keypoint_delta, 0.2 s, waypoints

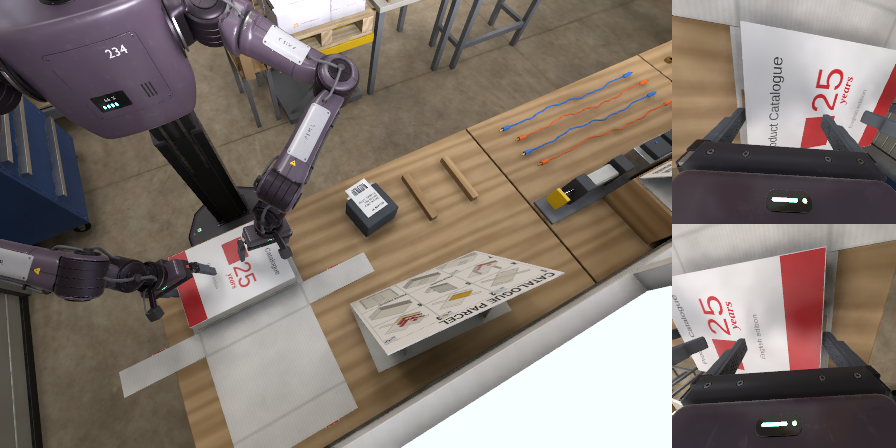R -376 823 194, 28 95 14, -85 32 -42, 110. L -198 822 286, -28 95 -13, -85 -31 -44, 110. Base. Camera 908, 0 91 41, 100 -1 0

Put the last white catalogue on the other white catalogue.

R503499502504495502507502503 L497501497495494499493502497 B500500500
